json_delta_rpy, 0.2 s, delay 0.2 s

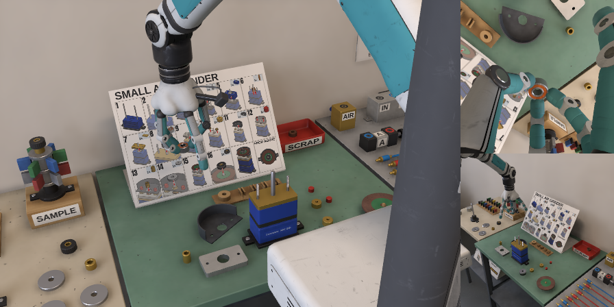R 610 197 246, 1 0 -100, 18 98 0, 21, tips 0 -18 146, 90 -29 145, 11 15 146, -11 15 146, -91 -30 145. Base. Camera -272 417 775, 80 -29 -53, -37 -93 -5

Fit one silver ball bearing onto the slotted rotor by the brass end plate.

{"arm": {"position": {"x": -20.7, "y": -36.9, "z": -6.3}, "rotation": {"roll": -0.2, "pitch": 0.1, "yaw": -19.6}, "grip": 0.04, "index": {"index_x": -0.9, "index_y": 0.3, "index_z": 0.3}, "little": {"little_x": 1.2, "little_y": 0.5, "little_z": 0.7}}}
